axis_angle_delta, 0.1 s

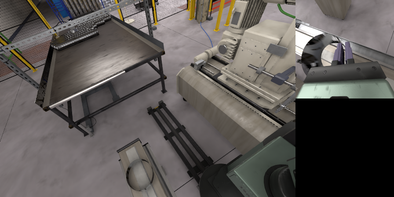R 510 401 999, 69 40 -60, 51 -86 0, 7. Base. Camera 358 -145 1525, -16 -64 -75, -87 45 -19

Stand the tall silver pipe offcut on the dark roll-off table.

position: 0.0 0.0 0.0; rotation: 0.89 0.45 0.06 0.2; gripper: 0.0
base: 0.0 -1.0 -2.0
